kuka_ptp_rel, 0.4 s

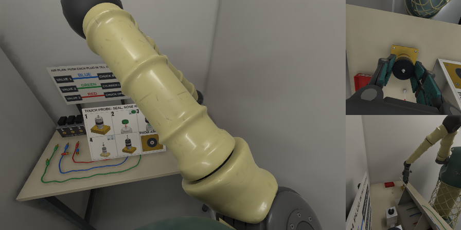R joints 125 -9 -46 127 77 -42 119, 499 -498 124, 0 0 -100, 60 80 0, 48. Torso joints 781. Base. Head -40 40. Camera 116 -55 739, 59 -49 -64, -64 -77 0

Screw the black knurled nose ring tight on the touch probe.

PTP_REL {A1 0.26, A2 0.21, A3 0.15, A4 -0.01, A5 -0.35, A6 0.24, A7 -1.56}
GRIP(61.9)
